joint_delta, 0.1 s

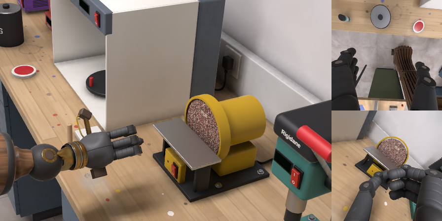R joints -14 58 89 0 11 102, 606 -538 150, 98 15 -15, 21 -70 68, 0, tips 0 0 145, 23 11 108, 0 11 108, -23 11 108. L joints -8 142 120 -45 59 -69, 435 370 368, 0 0 -100, 0 -100 0, 126, tips 0 76 145, 23 -74 147, 0 -74 147, -23 -74 147. Torso joints 830. Camera 140 -1450 879, 43 73 -53, 88 -47 6

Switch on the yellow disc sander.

R534438506541402505500t500500500i500500500m500500500r500500500 L500499500499501501500
